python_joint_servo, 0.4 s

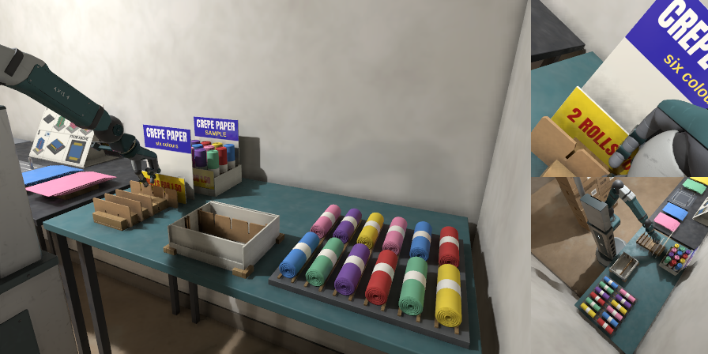R joints 91 19 110 9 0, 70 -580 66, 0 -9 -100, -1 -100 9, 3, tips 15 33 124, 16 60 125, 6 44 75. Torso joints 480. Base. Camera -735 172 432, 43 -85 -32, -89 -45 0
arm.servo_j([1.580, 0.340, 1.913, 0.151, 0.006])
arm.gripper.move(0.003)
arm.move_thumb(0.015, 0.033, 0.124)
arm.move_index(0.016, 0.060, 0.125)
arm.move_middle(0.006, 0.044, 0.075)
torso.move(0.480)
base.move(0.000, 0.000, 0.000)

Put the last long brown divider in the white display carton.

arm.servo_j([1.582, 0.356, 1.920, 0.126, 0.005])
arm.move_thumb(0.015, 0.034, 0.124)
arm.move_middle(0.006, 0.043, 0.074)
